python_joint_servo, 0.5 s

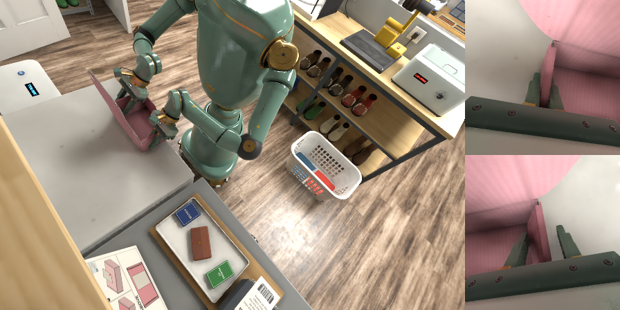R joints 46 25 -58 115 50 -118 98, 517 -114 36, 63 -6 -77, 0 -100 8, 48. L joints 62 29 -77 112 55 -105 109, 519 93 25, 61 0 -79, -2 -100 -1, 10. Torso joints 310. Base. Camera 716 534 785, -48 -24 -85, -72 66 22
right.servo_j([0.802, 0.432, -1.009, 2.002, 0.865, -2.057, 1.705])
right.gripper.move(0.048)
left.servo_j([1.087, 0.511, -1.350, 1.954, 0.967, -1.834, 1.896])
left.gripper.move(0.010)
torso.move(0.310)
base.move(0.000, 0.000, 0.000)

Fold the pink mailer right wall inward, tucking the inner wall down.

right.servo_j([0.804, 0.419, -1.005, 1.989, 0.873, -2.081, 1.712])
right.gripper.move(0.041)
left.servo_j([1.073, 0.513, -1.367, 1.947, 0.914, -1.804, 1.888])
left.gripper.move(0.008)
